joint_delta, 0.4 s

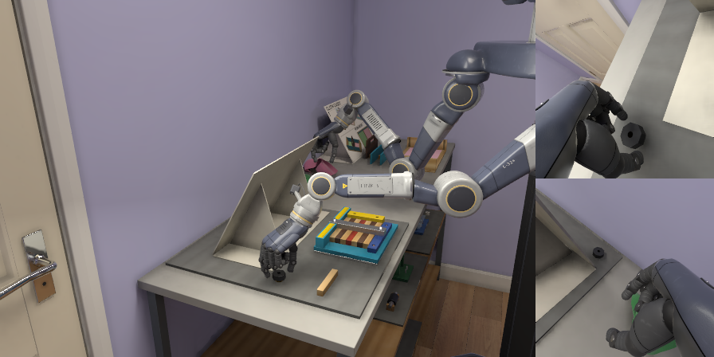R joints 43 33 15 99 23 -104 -16, 421 -487 163, 11 24 -97, 91 -42 0, 26, tips 15 18 125, 15 75 125, 6 43 74, -10 40 66, -21 39 60. L joints -20 59 -7 29 -16 -57 39, 706 8 39, 0 0 -100, -99 -15 1, 29, tips 15 -16 125, 15 -77 126, 7 -43 74, -10 -40 66, -21 -39 60. Torso joints 632. Base. Camera 903 924 596, -18 -93 -32, -98 20 -4

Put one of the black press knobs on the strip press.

R500500500500500500500501t500500500m500500500r500500500l500500500 L499499497479494518514501t500500500i500501500m500500500r500500500l500500500 B500500500
